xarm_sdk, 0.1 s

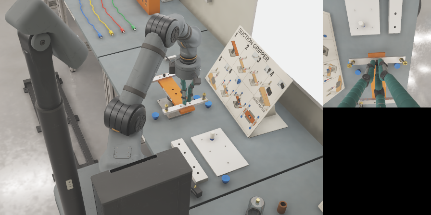R 441 -408 132, 0 0 -100, -63 77 0, 11. Base. Camera -695 229 1273, 67 -31 -67, -42 -91 0
arm.set_servo_cartesian([441.3, -408.0, 131.6, 179.7, -0.1, -140.7])
arm.set_gripper_position(75)
base.move(0.0, 0.0, 0.0)

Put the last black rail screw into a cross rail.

arm.set_servo_cartesian([442.0, -408.1, 131.2, 180.2, 0.0, -141.1])
arm.set_gripper_position(0)
